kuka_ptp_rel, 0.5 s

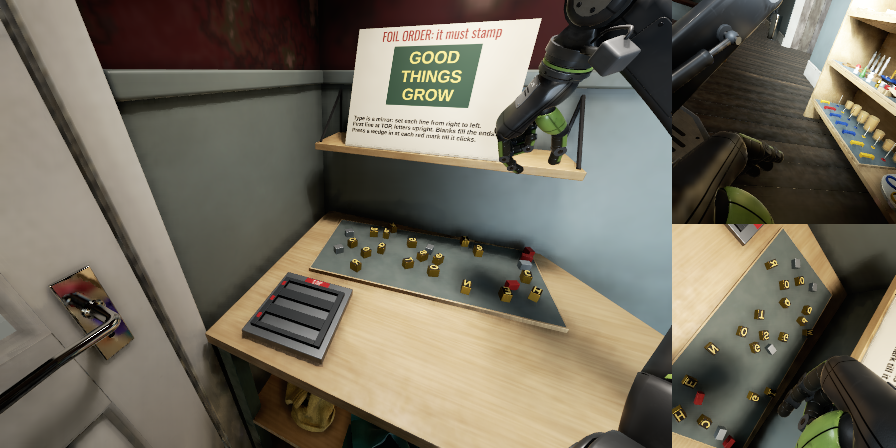R joints 159 70 -117 81 92 -115 -39, 342 -536 1163, -18 -57 -81, 76 44 -48, 20, tips 15 23 125, 15 71 126, 6 43 74, -10 40 66, -21 39 60. L joints 20 0 128 34 62 67 35, -62 380 401, -65 52 -56, 66 75 -6, 96, tips 15 12 123, 21 -106 124, 4 -106 125, -13 -107 122, -28 -104 102. Torso joints 305. Base. Head -26 31. Camera 101 -41 1298, 77 -38 -51, -44 -90 0

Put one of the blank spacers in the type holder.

R: PTP_REL {A1 -5.32, A2 11.63, A3 2.15, A4 16.16, A5 1.08, A6 14.45, A7 11.77}
R: GRIP(16.6)
R: SET_thumb({thumb_x 0.1, thumb_y -0.9, thumb_z 0.8})
R: SET_index({index_x 0.1, index_y 0.0, index_z 0.8})
R: SET_middle({middle_x 0.3, middle_y -0.2, middle_z -0.7})
R: SET_ring({ring_x 0.1, ring_y -0.8, ring_z 1.0})
R: SET_little({little_x -0.2, little_y 0.0, little_z 0.4})
